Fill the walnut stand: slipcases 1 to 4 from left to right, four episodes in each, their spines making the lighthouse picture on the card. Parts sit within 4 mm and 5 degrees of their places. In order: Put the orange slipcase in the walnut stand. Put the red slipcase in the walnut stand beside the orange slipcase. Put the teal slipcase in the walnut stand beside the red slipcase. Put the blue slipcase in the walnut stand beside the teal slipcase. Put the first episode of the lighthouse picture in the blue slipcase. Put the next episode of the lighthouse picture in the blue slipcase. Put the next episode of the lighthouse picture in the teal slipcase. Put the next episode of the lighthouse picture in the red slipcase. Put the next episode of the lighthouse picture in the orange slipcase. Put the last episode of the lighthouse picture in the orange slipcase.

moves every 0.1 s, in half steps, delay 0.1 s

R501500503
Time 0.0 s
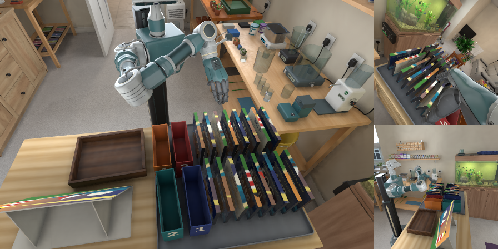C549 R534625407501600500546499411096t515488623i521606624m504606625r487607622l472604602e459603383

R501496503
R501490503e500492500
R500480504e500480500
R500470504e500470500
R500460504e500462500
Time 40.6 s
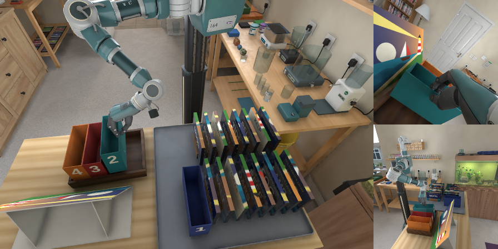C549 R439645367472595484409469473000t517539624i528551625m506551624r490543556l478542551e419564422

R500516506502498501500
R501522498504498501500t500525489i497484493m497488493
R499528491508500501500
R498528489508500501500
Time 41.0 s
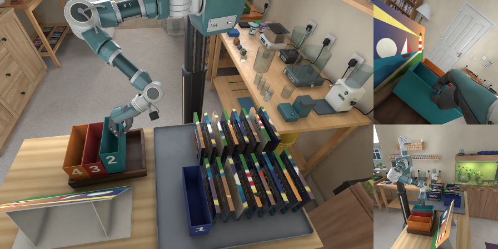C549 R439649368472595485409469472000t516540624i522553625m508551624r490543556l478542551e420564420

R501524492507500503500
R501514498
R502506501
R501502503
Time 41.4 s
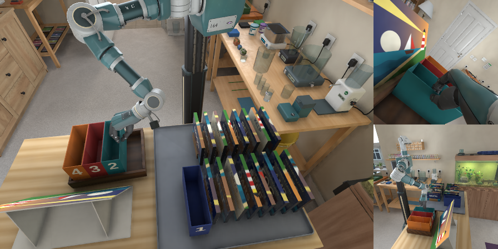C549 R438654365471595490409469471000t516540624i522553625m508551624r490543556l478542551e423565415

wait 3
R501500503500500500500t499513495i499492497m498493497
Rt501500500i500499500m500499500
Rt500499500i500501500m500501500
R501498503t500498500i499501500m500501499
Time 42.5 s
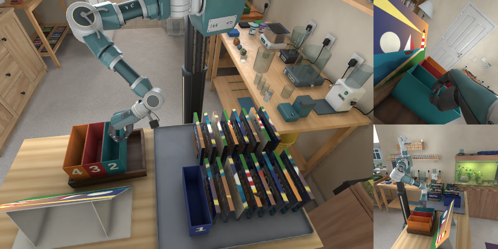C549 R438652365471595490409469471004t516536624i522556625m509555624r490543556l478542551e422565416

R525460486501500498500t499497501m499506501r500498507l501498505
R551466468502502494500i501501500r500499504l500499503
R579478445504504484500m498500501
R600490432508506475500r500500502l500500502
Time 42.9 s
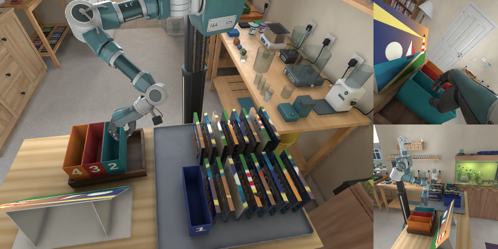C549 R445645361474596491408472471016t515531625i523563625m508563625r490541562l478540556e423564416

R607498424510508469500r500500502
R609500425511510468500r500500502
R608500428509510467500r500500502l501500502
R607500430507508466500
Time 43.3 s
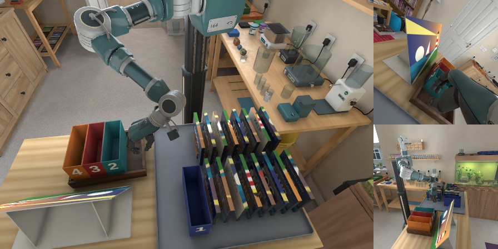C549 R467645346494600498403494476015t515532625i523563625m506562625r490541564l478540558e434563401

R608502428506508468500
R606502428506508468500r500500501l500499501
R608504428507508466500
R606502428505508465500
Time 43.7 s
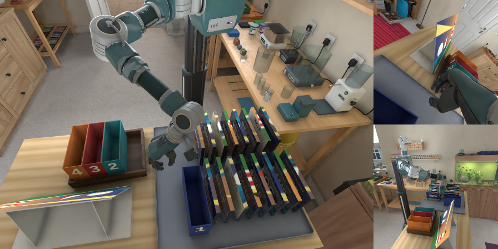C549 R489645331517599503403517482015t515532625i523563625m506562625r490541566l479539560e448565390

R608502428503508469500
R604502431504506474500
R589502443503504482500
R566500457499502491500
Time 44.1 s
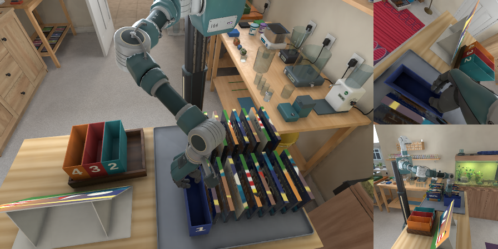C549 R511646316536593506408537487015t515532625i523563625m506562625r490541566l478539560e465568382

R536498480
R512498496498500499500
hold
hold
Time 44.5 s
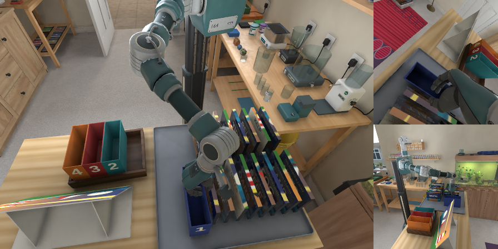C549 R517646312539592505409539488015t515532625i523563625m506562625r490541566l478539560e475570379

hold
R503502503
R502506505
R502510507
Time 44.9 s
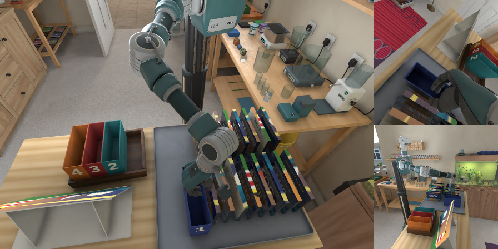C549 R517646312539592505409539488015t515532625i523563625m506562625r490541566l478539560e475570379

R500510506
R500510504
R501510503
R501510503
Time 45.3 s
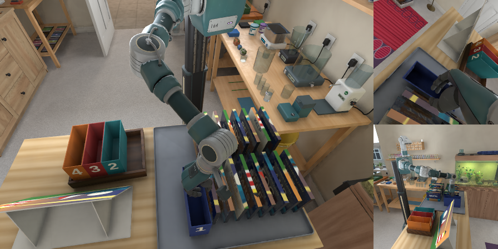C549 R517648312539592505409539488015t515532625i523563625m506562625r490541566l478539560e475571379

R500510504
R500510504
R503510503
R507508503
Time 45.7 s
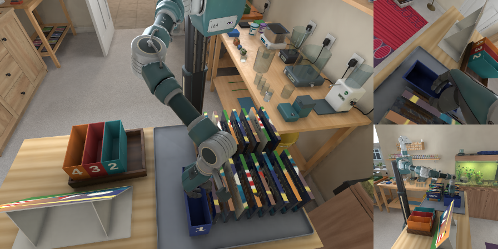C549 R517651312539592505409539488015t515532625i523563625m506562625r490541566l478539560e476573379

R507506505498500506500
R505506504498500510500
R503508503497500512500
R503510503497500512500
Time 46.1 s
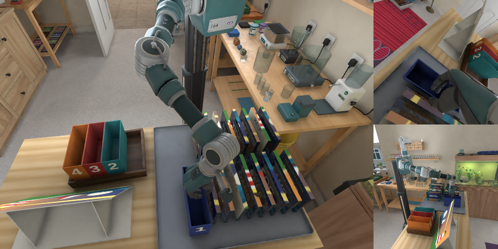C549 R518653312535594504407535487015t515532625i523563625m506562625r490541566l478539560e478574379

R500510504497500514500
R499506504498500516500
R497504503498500516500
R495502502499500514500
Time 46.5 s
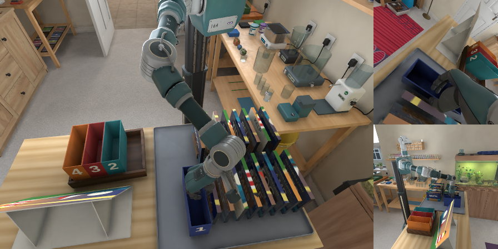C549 R518655312525597503404526487016t515532625i523563625m506562625r490541566l478539560e482574378

R495500502497500512500
R497500503
Rt500500499
hold
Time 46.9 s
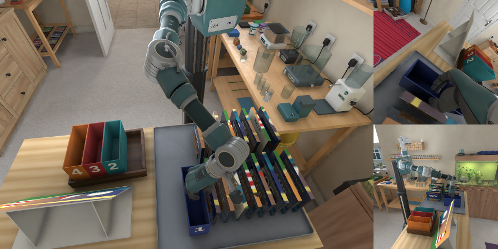C549 R516656312519598502403519487016t515531624i523563625m506562625r490541566l478539560e485575378

Rt501500499
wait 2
Rt500501500
R500498504
hold
R500498504t500501501
hold
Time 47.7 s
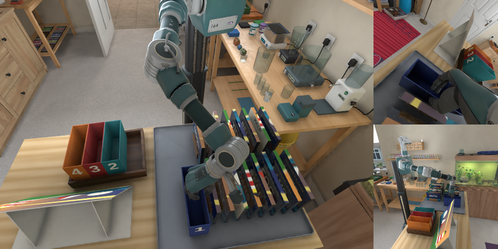C549 R517656312519598502403519487016t515531624i523563625m506562625r490541566l478539560e485575378

hold
Ri500498500m500497500
Ri500495500m500495500
Rt500501499m500494500
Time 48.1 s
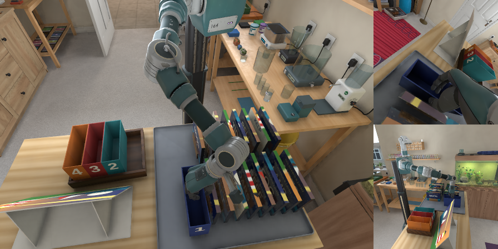C549 R517656312519598502403519487015t515531625i523562625m506561626r490541566l478539560e485575378

Ri500495500m500494500
Ri500495500m500494500
Ri500495500m500494500
Ri500494500
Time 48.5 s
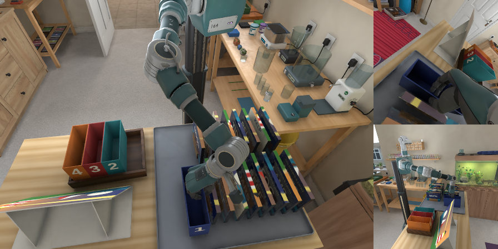C549 R517656312519598502403519487008t515531624i523555626m506553626r490541566l478539560e485575378

Rt500506499i500498499m500498498r500500499l501500499
Rt501516495i499494497m499495496r500500497l501501498
Rt503525490i498491494m499491493l501500497
R500498504499500502500t503525489i497490494m499489493r500500497l501500497
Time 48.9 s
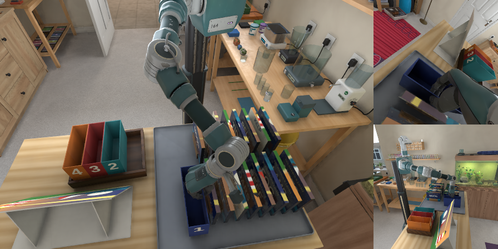C549 R517656312519598502403519487000t515536623i523550624m506550624r490541564l479539558e485575378

R500494504499500513500t503524490i497489495m499487493r500500497l501500497
R501488503496500526500r500500497
R506484502495500535500r500500497l500500498
R507480503494500538500r500500497l500500498
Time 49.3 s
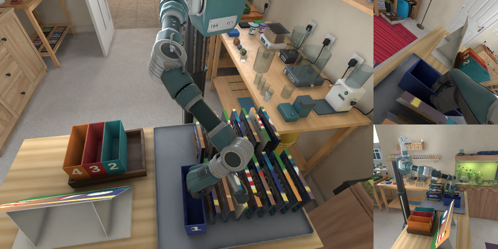C549 R516655312508600501401508487000t515538623i523551624m504549624r490540561l479539555e489575377

R509476506494500538500
R513470505494500538500t502523490i497487494r500501497l500501498
R515458506494500536500
R516448508497500531500
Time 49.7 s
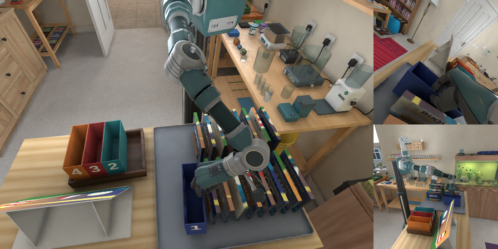C549 R517650312482598497403482487000t515538623i524551625m504550625r490541558l479540553e501576378

R495450528496500520500i495488494m500487491r500501499l500501499
R470462555
R443476579
R433486594498498499500t502522490m498487492r499501499l500501499e385462498
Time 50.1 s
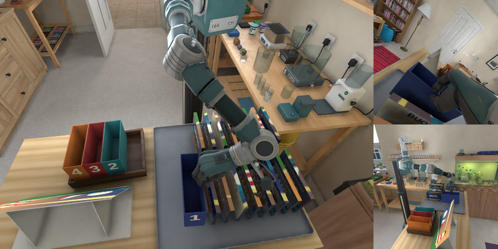C549 R514642318470595495405470487000t515538623i522551625m507550624r490542557l478541551e500571377

R428494607498496499500e386468507
R427496615
R422498616500498500500
R419498614499496502500
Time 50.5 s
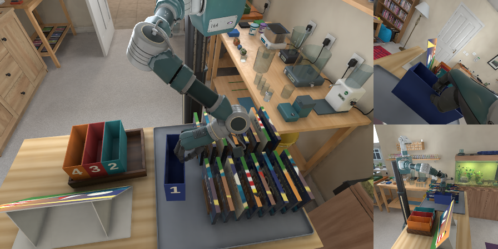C549 R500641339471595493406470485000t516539623i522552625m506550624r490542556l478542551e476564378

R412498609497496501500
R405498605
R397498593500498500500
R391498575499498502500t501521491i498486493r500501500
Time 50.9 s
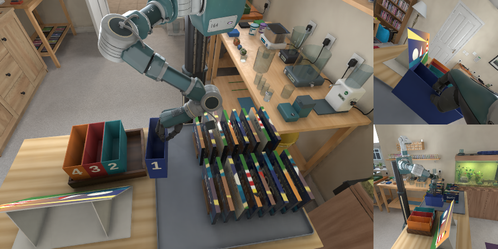C549 R482641360471595490406469484000t516539623i522552625m506550624r490542556l478542551e455562386

R399498555499498502500
R417500536
R448498518500500500500
R478498506
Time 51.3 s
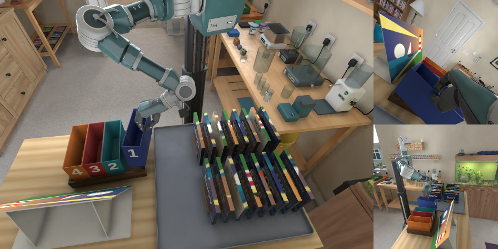C549 R463641369471595489407469482000t515539623i519552625m506549624r490543556l478542551e436562399

R497498503
hold
hold
R492502503501488503500t500520492i500485493
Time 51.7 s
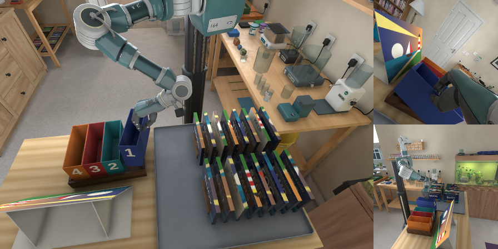C549 R461641369471595489407469482000t515539623i519552625m506549624r490543556l478542551e433562402

R484506502503476503500
R480508503503470503500
R482508502504472501500t500521491i503485493
R490504503502482501500
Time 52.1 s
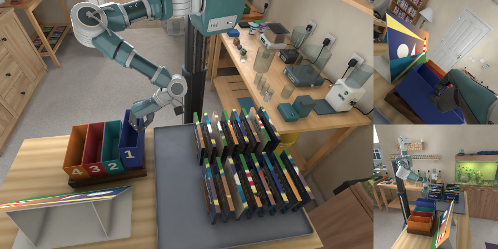C549 R458642369471595487411468468000t515538623i517551624m506548624r490543556l478542551e430562406

hold
Rt499522490
hold
hold
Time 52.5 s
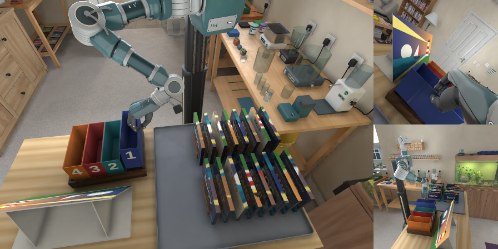C549 R457643369472595486413468463000t515538623i517551624m506548624r490543556l478542551e428562409

R495498502498498499500t498521491i502484492m499488492e486506518
R489500502496496499500e478508528
R484500502496496499500i501485493e477508532
R489500502496496499500i499488495
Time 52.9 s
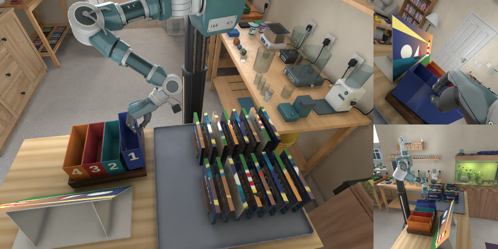C549 R456643369473595484413469461000t515538623i522551624m506549624r490543556l478542551e426564411

R491500501t497521491i498489495
hold
R497508503
R499516508
